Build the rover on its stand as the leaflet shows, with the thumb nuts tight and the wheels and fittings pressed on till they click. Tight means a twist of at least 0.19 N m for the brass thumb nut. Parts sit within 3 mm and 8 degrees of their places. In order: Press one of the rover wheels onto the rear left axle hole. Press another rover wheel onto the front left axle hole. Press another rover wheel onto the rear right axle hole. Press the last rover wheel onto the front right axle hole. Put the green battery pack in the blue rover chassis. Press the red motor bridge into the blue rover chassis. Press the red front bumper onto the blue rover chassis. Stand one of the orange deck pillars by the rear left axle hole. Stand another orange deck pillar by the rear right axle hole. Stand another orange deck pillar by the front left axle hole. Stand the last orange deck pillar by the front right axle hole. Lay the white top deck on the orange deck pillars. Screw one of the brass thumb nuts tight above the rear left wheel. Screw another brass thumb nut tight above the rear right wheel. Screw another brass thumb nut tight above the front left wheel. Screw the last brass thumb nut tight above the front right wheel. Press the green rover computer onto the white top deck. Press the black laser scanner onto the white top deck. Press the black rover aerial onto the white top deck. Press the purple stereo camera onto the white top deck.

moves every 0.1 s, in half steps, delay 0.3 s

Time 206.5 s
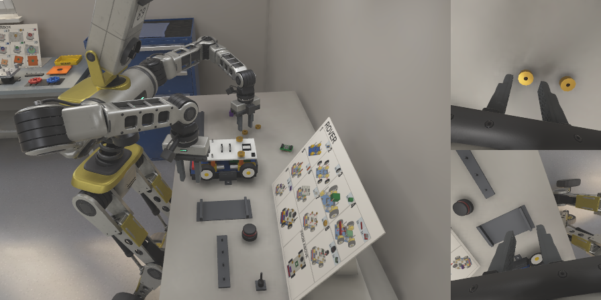C536 R470648413501600500401501516033e413583369 L516682534500600500585500553039e479618594

R450494404
R453494407
R460496419
R470496437
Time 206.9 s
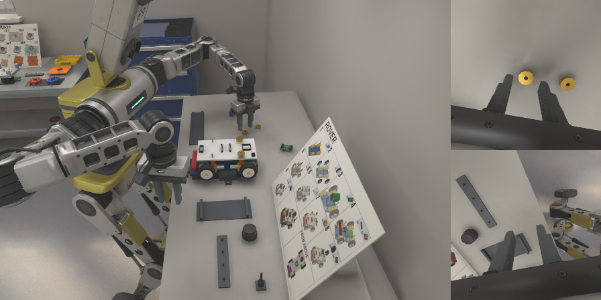C536 R460647391501600500401501516033e395600360 L516682533500600500585500553039e479618594

R484498464
hold
R500500497
hold
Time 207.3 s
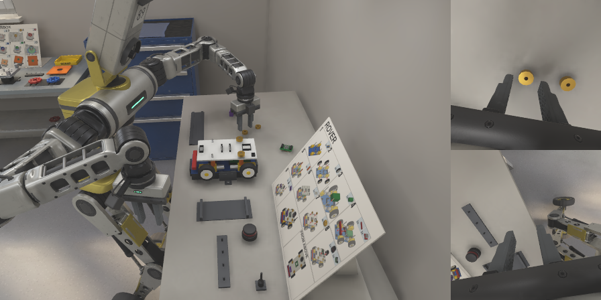C536 R453646378501600500401501517033e386610359 L516682533500600500585500553039e479618594

hold
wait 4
L498508501
L498516501
L498518501
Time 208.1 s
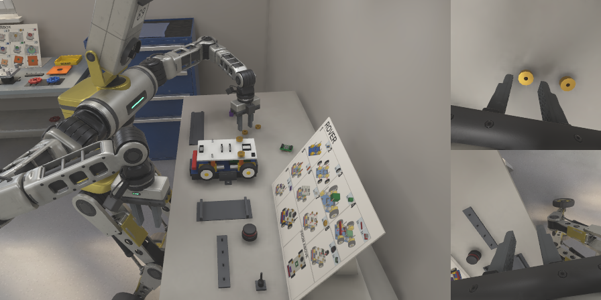C536 R453646378500600499401500517033e386610359 L516682534500600500585500553039e479618594

L500516500
L500516500
L500516500
hold
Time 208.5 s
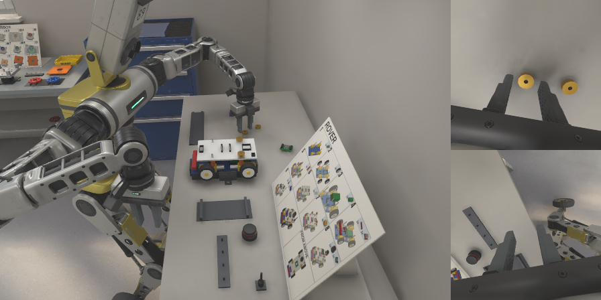C536 R453646378500600499401500517033e386610359 L516685534500600500585500553039e479619594

hold
L500500500499500498461
hold
hold
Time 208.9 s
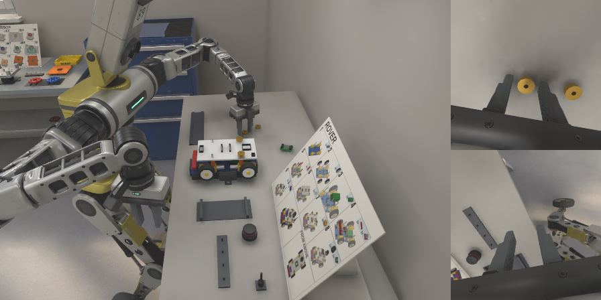C536 R453646378500600499401500517033e386610359 L516688534500600500585500553039e479620594

hold
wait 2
L499472496500496500500
L494446487500490500500
L483440463501472502500
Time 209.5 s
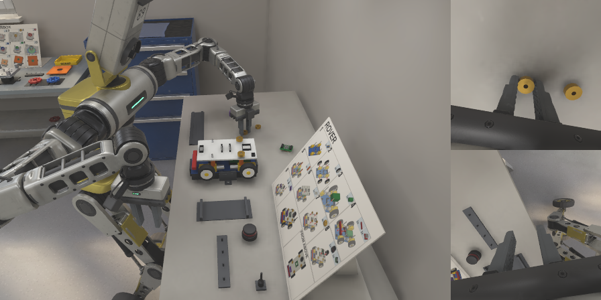C536 R453646378500600499401500517033e386610359 L516688534500600500585500553023e479620594

L471446436501452502500
L465452422500442500500e540474457
L464456418500438500500e542468450
L463458419500438500500e543470442
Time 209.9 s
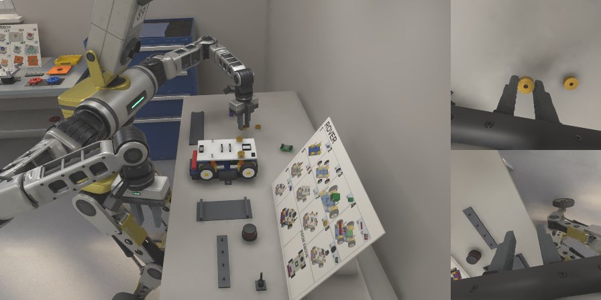C536 R453646378500600499401500517033e386610359 L513677528500600500575500566023e482616591

L463458419500438500500e541470439
L464458418498436501500e537466431
L463462417498436501500
L463470417500436500500
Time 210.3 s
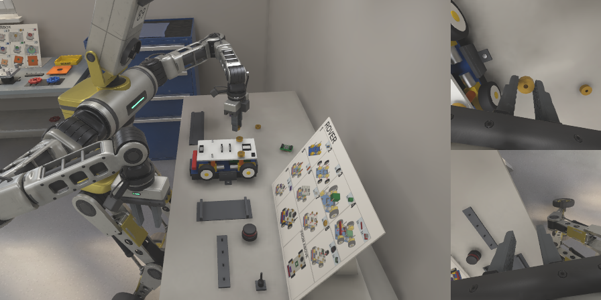C536 R453646377500600499401500517033e386610359 L505667510500600501538499593023e492609578

L462476415499434498500
L462482415497434500500
L462484415498434501500e512468413
L463488417500436500500e505468411
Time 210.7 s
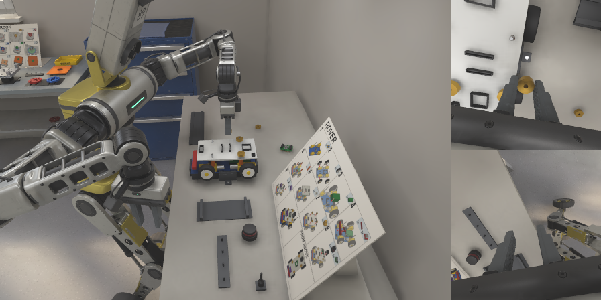C536 R453646378500600499401500517033e386610359 L497660491500600501489499599023e499602560

R500500500 L465494422499440498500e500476418
L473512445498454501500e501492440
L484526467498472501500
L494520487
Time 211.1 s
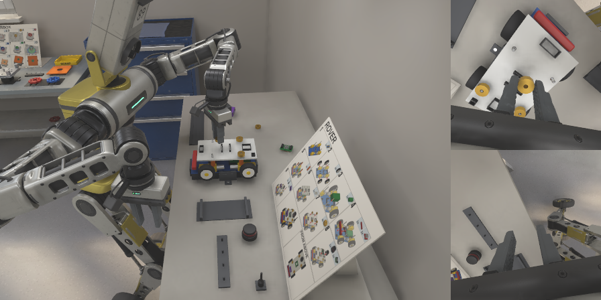C536 R453646377500600499401500517033e386610359 L489656472500600501443499582023e500596541

L499506496
hold
hold
L500500500500498500500
